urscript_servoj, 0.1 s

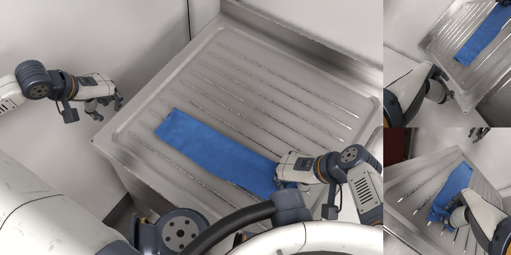R joints 82 113 -111 98 129 -57 -92, 231 -435 16, -2 -3 -100, 57 82 -4, 7, tips 15 31 125, 15 63 126, 7 44 74, -10 40 66, -22 39 60. L joints 78 29 -81 97 76 -58 8, 457 -28 106, -1 1 -100, -50 87 1, 17, tips 15 -24 124, 15 -69 125, 7 -44 75, -10 -40 66, -21 -39 59. Torso joints 626. Camera -58 -207 846, 51 -2 -86, -13 -99 -5
servoj([1.4371, 1.9719, -1.9309, 1.7048, 2.2580, -0.9875, -1.6049]) # right
rq_move(237) # right
set_thumb([0.015, 0.031, 0.125]) # right
set_index([0.015, 0.063, 0.126]) # right
set_middle([0.007, 0.044, 0.074]) # right
set_ring([-0.010, 0.040, 0.066]) # right
set_little([-0.022, 0.039, 0.060]) # right
servoj([1.3692, 0.5104, -1.4161, 1.7006, 1.3237, -1.0162, 0.1394]) # left
rq_move(209) # left
set_thumb([0.015, -0.024, 0.124]) # left
set_index([0.015, -0.069, 0.125]) # left
set_middle([0.007, -0.044, 0.075]) # left
set_ring([-0.010, -0.040, 0.066]) # left
set_little([-0.021, -0.039, 0.059]) # left
set_torso([0.626])

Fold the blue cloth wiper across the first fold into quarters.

servoj([1.4376, 1.9694, -1.9360, 1.7012, 2.2583, -0.9849, -1.6076]) # right
rq_move(255) # right
set_thumb([0.015, 0.037, 0.125]) # right
set_index([0.016, 0.057, 0.126]) # right
servoj([1.3694, 0.5091, -1.4163, 1.6994, 1.3237, -1.0166, 0.1395]) # left
rq_move(208) # left
set_thumb([0.015, -0.025, 0.124]) # left
set_index([0.015, -0.070, 0.125]) # left
set_middle([0.006, -0.044, 0.074]) # left
set_ring([-0.010, -0.040, 0.065]) # left
set_little([-0.022, -0.039, 0.060]) # left
